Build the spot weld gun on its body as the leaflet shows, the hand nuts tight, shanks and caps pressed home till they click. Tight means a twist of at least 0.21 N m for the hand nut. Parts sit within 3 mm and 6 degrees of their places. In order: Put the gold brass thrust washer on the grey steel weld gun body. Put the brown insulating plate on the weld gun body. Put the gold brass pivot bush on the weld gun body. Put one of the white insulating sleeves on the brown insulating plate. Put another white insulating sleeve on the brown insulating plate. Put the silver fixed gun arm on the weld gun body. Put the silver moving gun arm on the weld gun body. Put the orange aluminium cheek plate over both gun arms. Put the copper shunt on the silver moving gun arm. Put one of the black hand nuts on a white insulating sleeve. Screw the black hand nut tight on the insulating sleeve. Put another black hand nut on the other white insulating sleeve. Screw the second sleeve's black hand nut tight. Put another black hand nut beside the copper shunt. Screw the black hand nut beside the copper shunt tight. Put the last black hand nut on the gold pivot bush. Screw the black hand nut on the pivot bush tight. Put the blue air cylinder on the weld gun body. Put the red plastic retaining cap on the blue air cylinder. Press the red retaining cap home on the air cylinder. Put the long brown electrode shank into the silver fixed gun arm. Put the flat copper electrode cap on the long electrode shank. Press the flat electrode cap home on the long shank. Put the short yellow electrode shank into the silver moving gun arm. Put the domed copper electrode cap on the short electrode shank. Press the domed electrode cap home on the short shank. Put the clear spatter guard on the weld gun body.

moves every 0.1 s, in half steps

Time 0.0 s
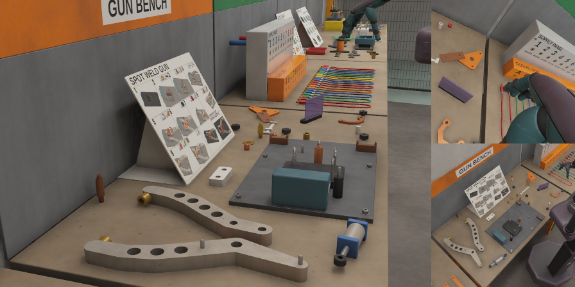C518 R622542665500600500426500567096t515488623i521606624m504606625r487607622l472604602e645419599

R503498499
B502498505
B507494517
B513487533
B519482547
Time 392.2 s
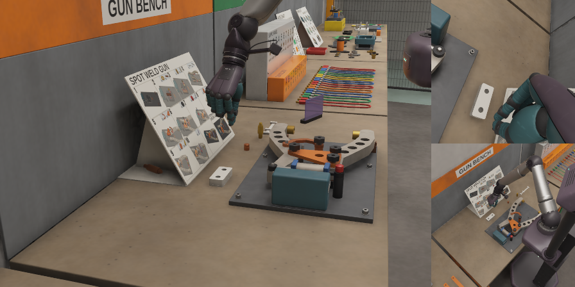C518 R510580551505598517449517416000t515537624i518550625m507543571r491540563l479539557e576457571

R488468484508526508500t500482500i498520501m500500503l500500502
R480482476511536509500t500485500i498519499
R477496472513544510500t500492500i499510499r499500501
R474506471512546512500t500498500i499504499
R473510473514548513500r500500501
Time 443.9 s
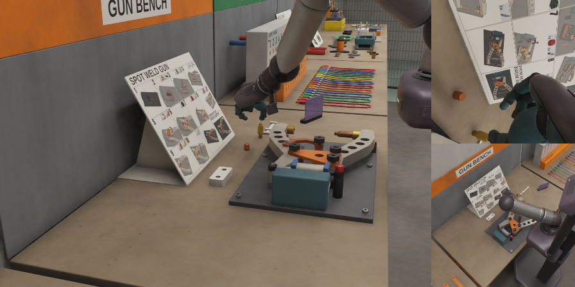C518 R526592596523573564404505528020t515522624i515571625m506543574r490540566l479539559e559484502

R457566472517512512500
R480556487
hold
R501516498
hold
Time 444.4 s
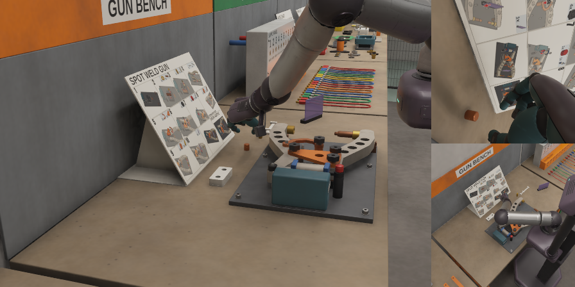C518 R522600593523570567405500532020t515522624i515571625m506543574r490540566l479539559e557504488

hold
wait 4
R503500503
hold
hold
hold
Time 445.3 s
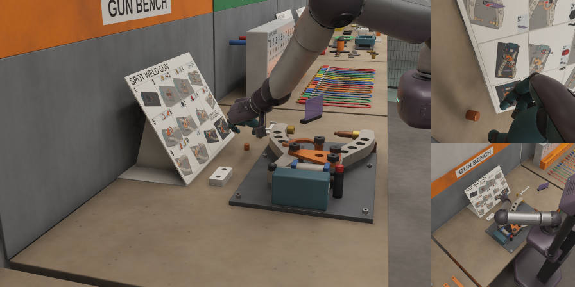C518 R522601593523570567405500532020t515522624i515571625m506543574r490540566l479539559e557505488

R506516507
R506532511
R506540511
R503538508
R503540503
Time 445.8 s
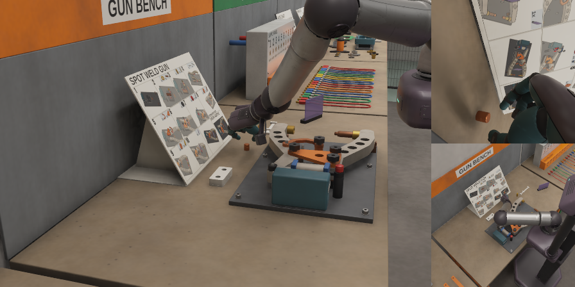C518 R523607595523570567405500532020t515522624i515571625m506543574r490540566l479539559e555510489

R504542502
R504534502499500502500
hold
hold
hold
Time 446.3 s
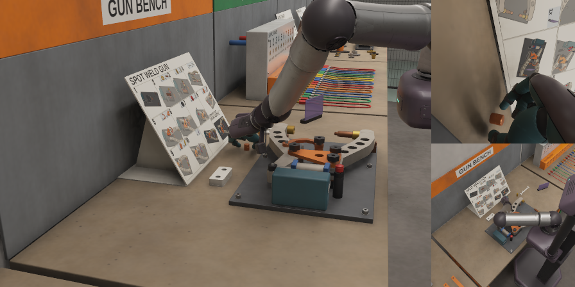C518 R523612595522571567405500532020t515522624i515571625m506543574r490540566l479539559e554515489

hold
R502500501t500505500i500495500
hold
Rt500505500i500495500
R502500501t500504500i500495500
Rt500504500i500495500
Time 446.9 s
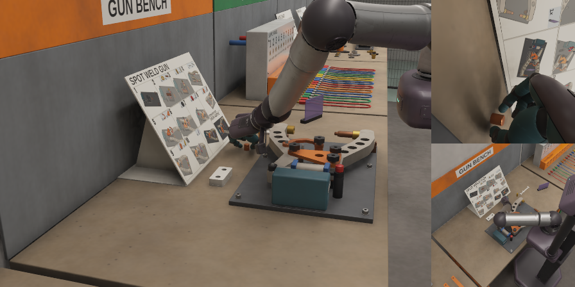C518 R523612595522571567405500532011t515529624i515565626m506543574r490540566l479539559e554515489

Rt500504500i500495500
Rt500504500i500495500
Rt500504500i501495500
Rt500504500i501494500
Rt500503499i500496499
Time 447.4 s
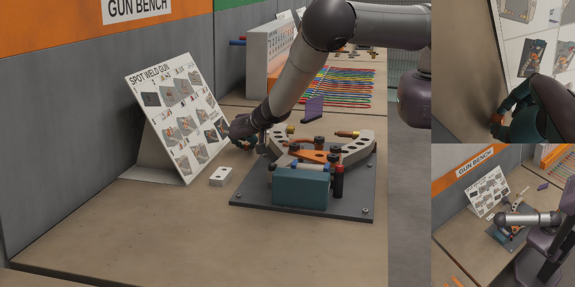C518 R523612595522571567405499532004t515532625i516560626m506543575r490540566l479539559e554516489

Rt501507498i501493497m500500498r500501498l500500499
Rt501511496i502489495m500500497r500500497l501500497
Rt501512496
Ri502489496m500500497r500500497
R502494501t501510497i501491497m500500497r500500497l501500497
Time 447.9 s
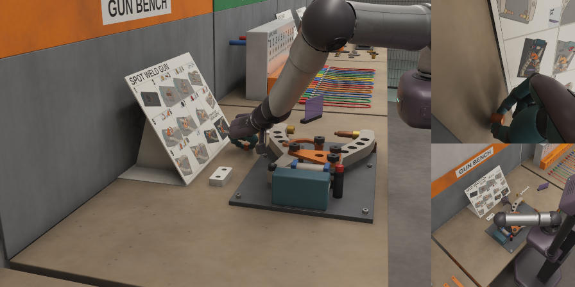C518 R523612595522571567405499532003t515533624i516559625m506543571r490540563l479539557e554516489

R502470501t500506499i500494499m500500497
R504440502498500499500t501505499i500496499m500500497r500500497
R511408500495496496500m500500497r500501498l500501499
R521392498488492493500
R534402493480486487500i501495499r500502500
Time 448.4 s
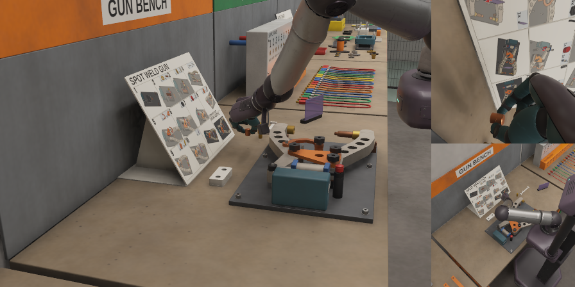C518 R524598594523572565405503530004t516533624i516559625m506544567r490540559l479540554e556500493

R545426492471482481500
R553452489466478478500t500506498i501493498r499501500
R554470487462474477500t501508498i501492498m500501499r499501499l500501499
R554482487462472477500t501509498i501491497m500501498r500501498
R553490489462472477500t501510497i501490497m500501498r500501498l500501498
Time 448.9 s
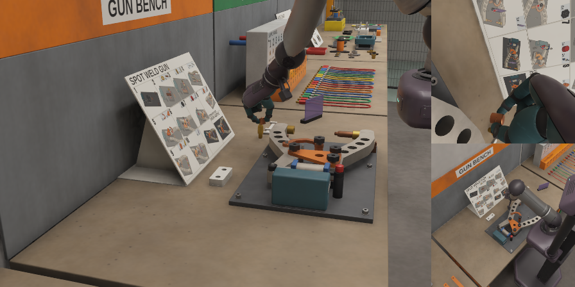C518 R535591591526582551403523511004t516533624i516559626m506545565r490542558l479541553e566467521

R550492491462474477500t501511497i502489496m500501498r500501498
R549494493464474478500i502489496m500500498r500501498
R549496498466476478500
R548498501466476478500m500500499l500500499e607484670
R549498504464476478500e606502661
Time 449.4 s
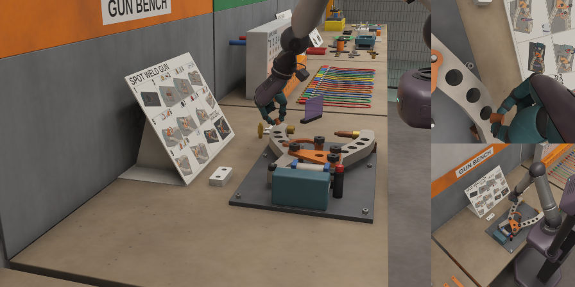C518 R545591589532588536409539487004t515533624i516559625m506545563r490543556l478541551e584455555

R550500505462474477500
R551502507460474476500
R553504508460474478500
R552506510460474478500
R553508513460474478500
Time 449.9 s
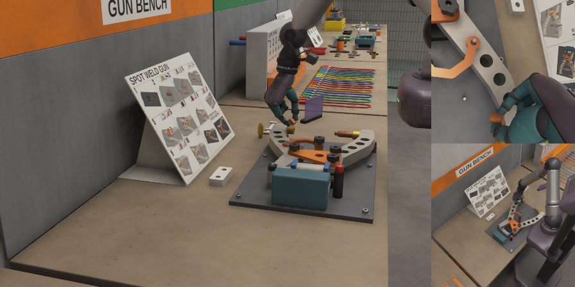C518 R554592590541589522419546463004t515533624i516559625m506545563r490543556l478541551e602460581

R553508513460474476500
R553508513460474476500t501510497i501490497
R553508513460474476500t501507498i501494498
R553510513461474474500t501506498i501495498m500499501r500499501l500500501
R553510513463474475500m500499502r500499502l501500502
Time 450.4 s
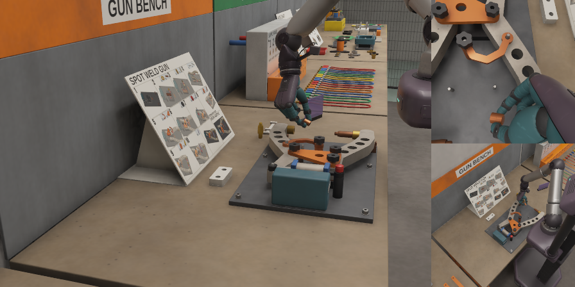C518 R566594593554584505438544435004t516533624i516559625m506545563r490542557l478541551e608471594

R553510514463474475500t501505499m500499503
R553510513463474475500i500495499l501499502
R553510513463474475500
R553514513463474475500
R552522512463474475500
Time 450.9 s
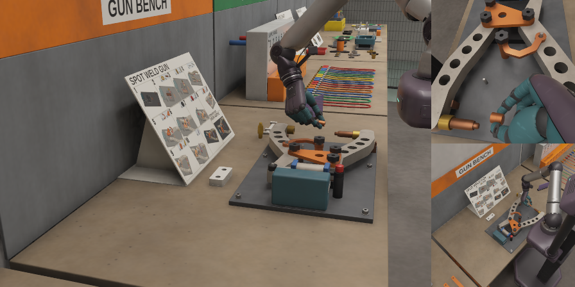C518 R577596596568573496459534415004t516533624i515560626m507544566r490542558l479540553e606483602

R544536509468478477500
R534550506479484484500t500506498i501493498r500500501
R521548503487490490500t500505498i501494498
R511532500
Rm500500501
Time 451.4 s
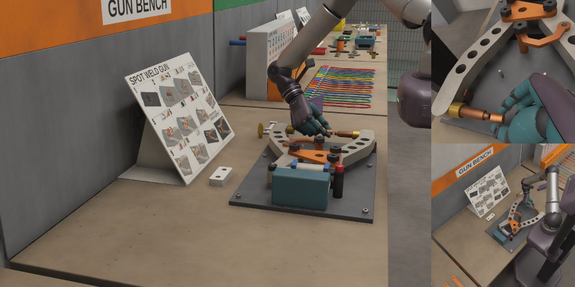C518 R583603597575566494470526408004t515533624i516559625m507544566r490542559l479540554e602496607

hold
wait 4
R500498496
hold
hold
hold
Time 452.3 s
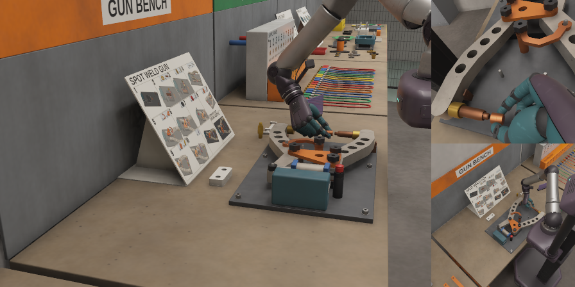C518 R583604597575566494470526408004t515533624i516559625m507544567r490542559l479540554e602497607

hold
R501500498501506503500
R502500501501512503500
R503500499
R505498498
hold
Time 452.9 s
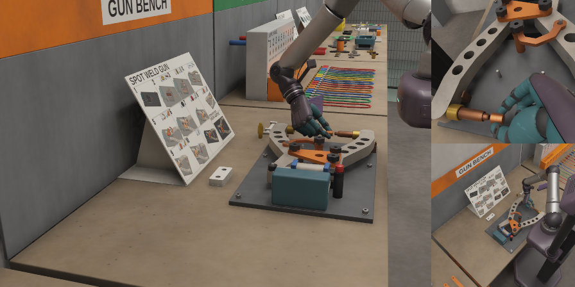C518 R583604597574567490465526410004t515533624i516559625m507544567r490542559l479540554e603496607

R505498498
R508500497
R511500494
R514500493
R514498493
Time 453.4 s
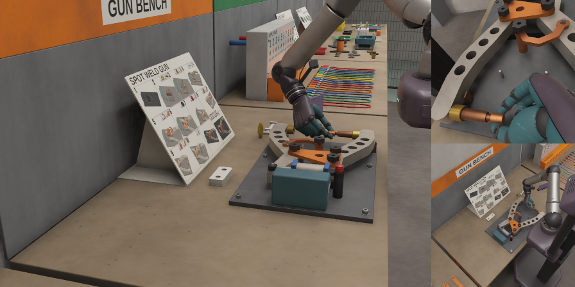C518 R584604596574567490465526410004t515533624i516559625m507544567r490542559l479540554e604496607

hold
hold
R503500497
hold
hold
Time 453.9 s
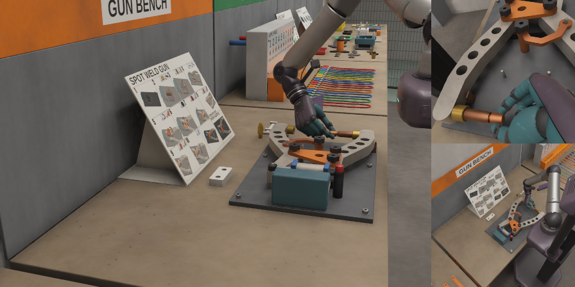C518 R585604596574567490465526410004t515533624i516559625m507544567r490542559l479540554e605495607

hold
hold
R503500497
hold
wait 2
Rt501504499i501496499
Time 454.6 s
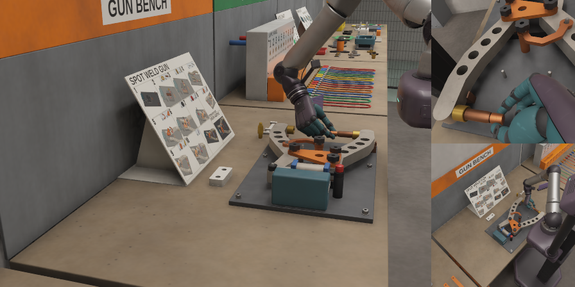C518 R586604596574567490465526410004t515533624i516559625m507544567r490542559l479540554e605495607

Rt500501500i500499500
Rt500499500i500501500
Rt500497500i500503500
Ri500503500
Rt500498500
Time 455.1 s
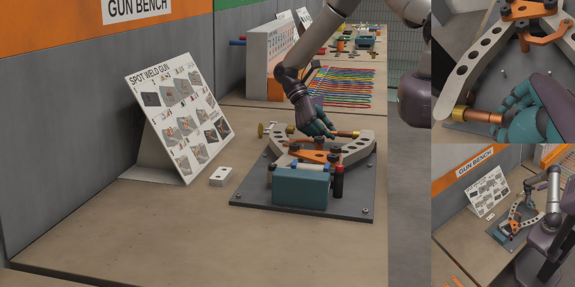C518 R586604596574567490465526410009t515529624i516562625m507544567r490542559l479540554e605495607

Ri499503500m500500502r500500502l500500502
Rm500500505
Rm500500505
Rm500499504r500500502l500500502
R501498498m500500502
R491496500m500500502r499500502
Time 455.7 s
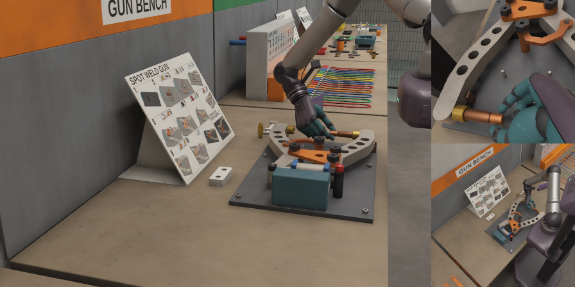C518 R586604596574567490465526410010t515529624i515565625m507543573r490542563l478540557e605495607

R483496503r499500502l500500502
R476494505
R476496505
R481496503r500499501l501499501
hold
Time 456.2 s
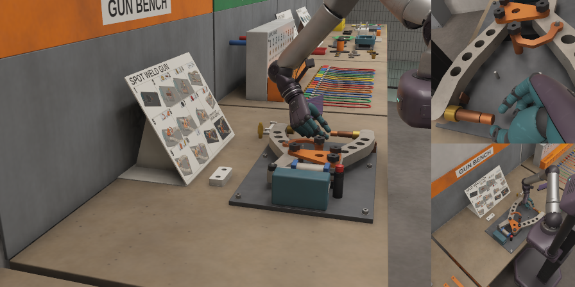C518 R582604597574567490465526410010t515529624i515565625m507543574r490542564l478540559e603496607

hold
Rr500499501
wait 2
Rt499504500i500495500
hold
Rt500504500i501495500
Rt500504500i501495500
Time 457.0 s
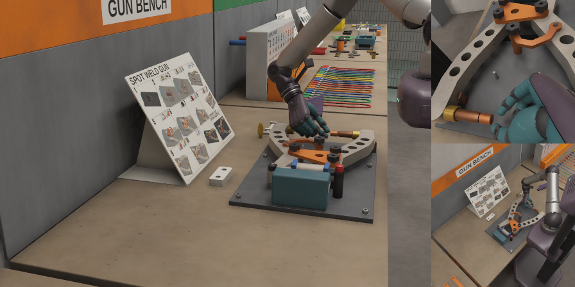C518 R581603597574567490465526410004t515533624i516560626m507543574r490540566l479539559e602496607

Rt500504500i500495500
Rt500504500i500495500
Rt500504500i500494500
Rt500504500
Rt500504500i501496499
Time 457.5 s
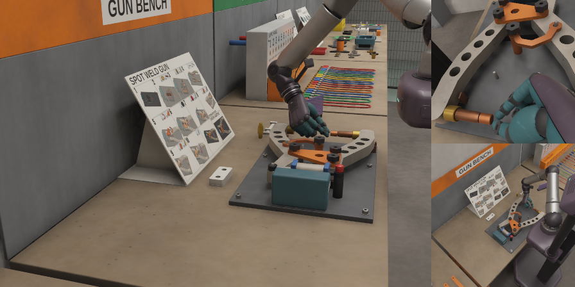C518 R581603597574567490465526410000t515538624i516554626m507543574r490540566l479539559e603496607

Rt500504500
Rt500501499i500497499
Rt500504499m500500499r500500499
R503498497
R511498496t500507499i500497499l500500499
R516500494t500506499i500498500m500500499r500500499l500500498
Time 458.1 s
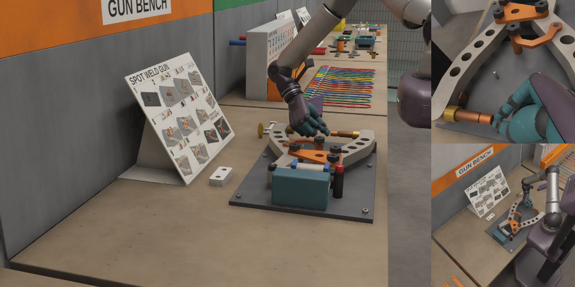C518 R581603597574567490465526410000t515539625i517550625m507543573r490540565l479539559e603496607

R518502493t500505499
R518502493t501508498i501495498
R519504491t502512496i502489496m500500497r500500497l500501498
R518504493t502515495i502486495l501501497
Rm500500497r500500497
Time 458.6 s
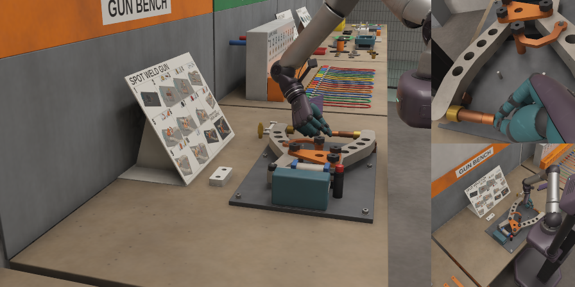C518 R583604596573567490465526410000t514541625i517551625m507544571r490540563l478540557e604495607

R516502494m500500497r500500497l501501498
Rt502505499i501496499m500500497l500501498
Rt502503499i500498500m500500499r500501500l500500501
Rm500500502r500501502l500499502
Rt503511496i502491497
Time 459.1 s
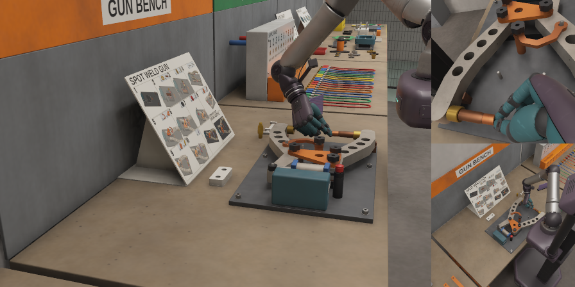C518 R583604596573567491464526410000t513540625i517551625m507544568r490541561l478540555e604495607

Rt503515495i502487495m500500499r500501499l500500499
R518504495m500500497r500500497l501501498
R520504494t503512496i502489496
Rm500500497r500501497l500501498
Rt503510497i502491497m500501498
Rt503505499i501496499m500501500r500501500
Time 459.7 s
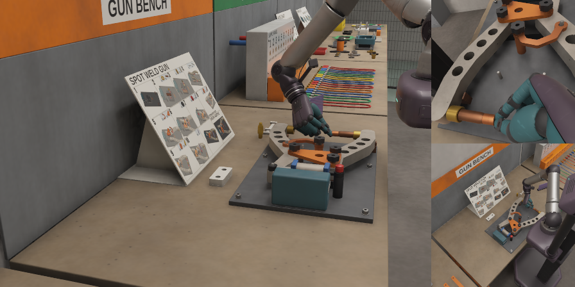C518 R583604596573568490464526410000t513541625i517550625m507544565r490542558l478541553e605495607

Rm500500503r500499503l501499502
Rm500499505r500499504l501499503
Ri500497499m500499505r500499504l501499504
R511502496t502503499i500499500l500500502
R495498502t502496500i499507501m500500503r500500502l500500502
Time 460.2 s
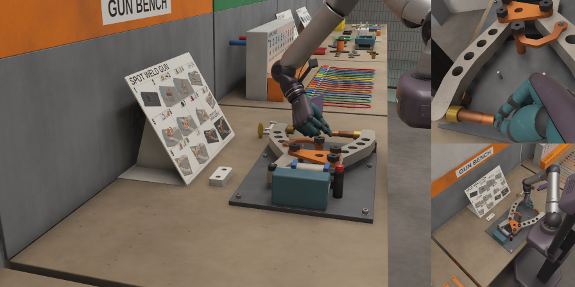C518 R583604596573567490464526410000t513540625i517551625m507543571r490541563l479540556e604495607

R488494503t502488500i498516501m499500503r500500502l500499503
R488490503t502485500i498518500m499500503r500500502
R491480500i498517499r500500502
R494466499i500507499m500500501
R498462499i500502500r500499501
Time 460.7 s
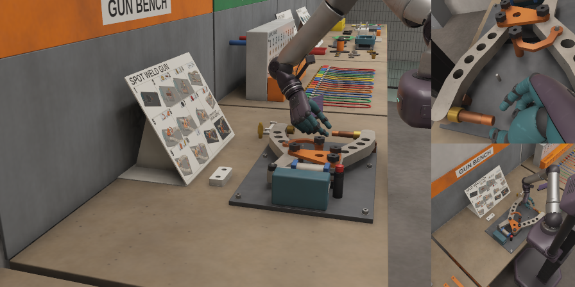C518 R582600597574567490465526410016t515525625i515570625m506543574r490541565l479539559e603494606

R501472498r500499501
hold
hold
hold
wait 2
R497478501505504502500t500496500i500504500
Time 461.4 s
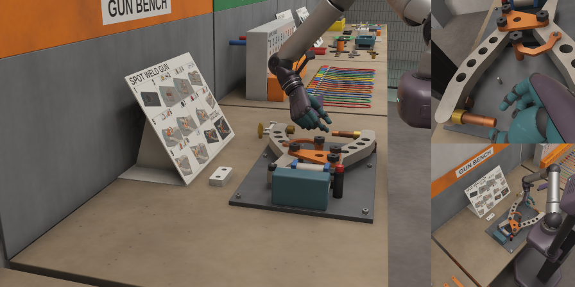C518 R581597596574567490465526410017t515525625i515569625m506543574r490540566l479539559e604492606

R491458505511508505500
R483454510522514510500
R475464513531520514500e525440478
R469476517537524516500
R466484518538526517500
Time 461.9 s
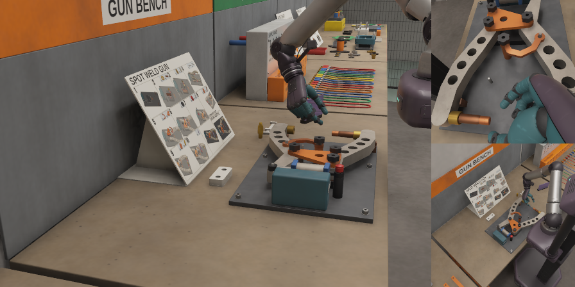C518 R577591599568573494454536419023t515521625i515573625m506543574r490540566l479539559e608482602

R463490519540526518500
R463492519542526519500
R464492517542526519500
R464492517542526519500
R464492517541526520500
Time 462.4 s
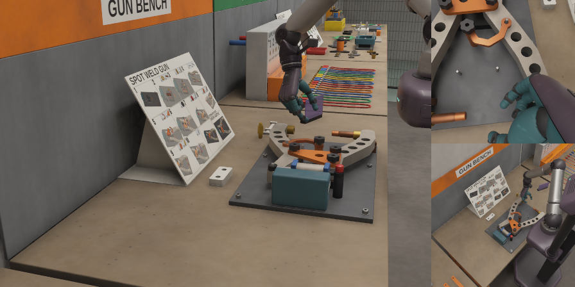C518 R570590603559581504436550441023t515521625i515573625m506543574r490540566l479539559e609471595

R464492517541526520500
R464492517541526520500
R464492517542526519500
R461492518542526519500
R462492516540526518500
